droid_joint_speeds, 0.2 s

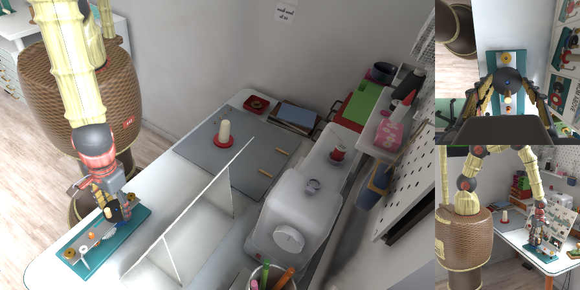R joints 38 20 45 95 1 19 -125, 409 -292 829, 0 0 -100, 100 -6 0, 71. Torso joints 287. Base. Camera 821 -559 1542, -29 64 -71, 87 49 8

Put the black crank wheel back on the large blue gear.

[0.00, 0.00, 0.00, 0.00, 0.00, 0.01, 0.00, 0.32, 0.000, 0.000, 0.000, 0.00]
